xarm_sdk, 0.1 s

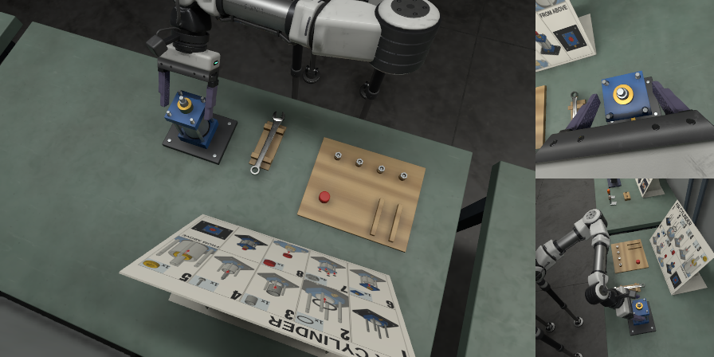R 687 -226 128, 64 0 -77, 0 -100 0, 92. Base. Camera 970 97 747, -29 -16 -94, -35 94 -5
arm.set_servo_cartesian([686.9, -225.7, 127.8, -179.8, -39.6, -0.1])
arm.set_gripper_position(709)
base.move(0.0, 0.0, 0.0)

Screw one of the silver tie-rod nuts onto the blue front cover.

arm.set_servo_cartesian([687.1, -224.4, 157.8, -179.8, -39.6, 0.4])
arm.set_gripper_position(632)
